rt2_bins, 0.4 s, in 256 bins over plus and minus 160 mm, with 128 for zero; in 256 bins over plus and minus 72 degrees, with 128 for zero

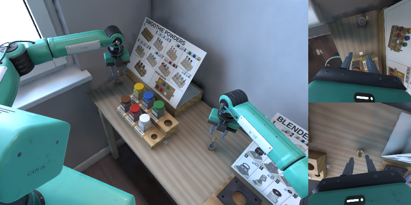R 591 -319 912, 0 1 -100, -9 -100 -1, 36. L 719 210 975, 4 3 -100, 62 -79 0, 45. Base. Camera 64 -219 1624, 62 22 -75, 36 -93 2

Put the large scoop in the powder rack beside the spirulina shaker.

0 128 128 128 128 128 128 171 178 163 111 130 125 150 177 128 128 128
